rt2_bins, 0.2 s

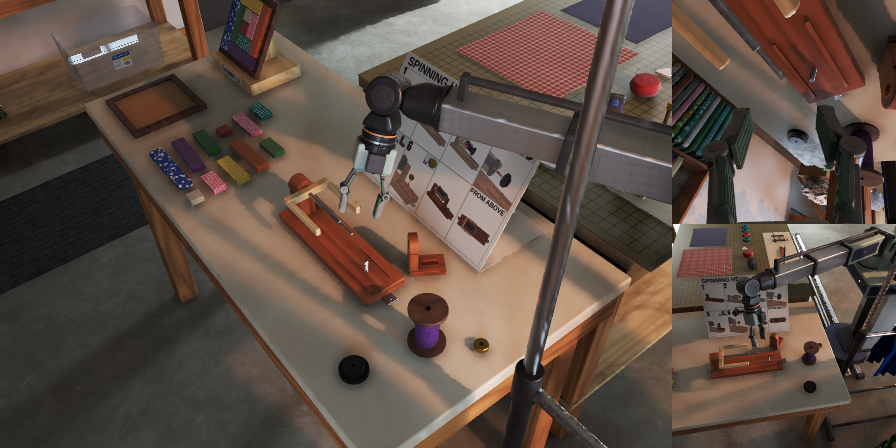R 771 501 159, -9 40 -91, -58 -77 -28, 55. Camera 8 1016 1011, 62 -37 -70, -57 -82 -7

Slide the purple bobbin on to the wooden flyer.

0 100 125 129 145 142 98 99
